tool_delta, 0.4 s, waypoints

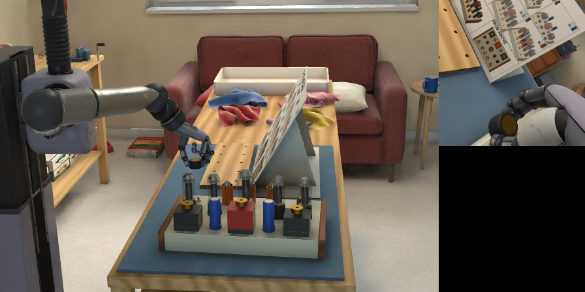R -78 582 1632, -3 100 1, 97 2 22, 24, tips 12 22 104, 20 58 105, 5 58 105, -8 36 46. Base. Camera 718, -1 31 95, 100 3 0

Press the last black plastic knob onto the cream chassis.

R440497533501499500485t502520494i499490498m500491497r500499501 B500500500
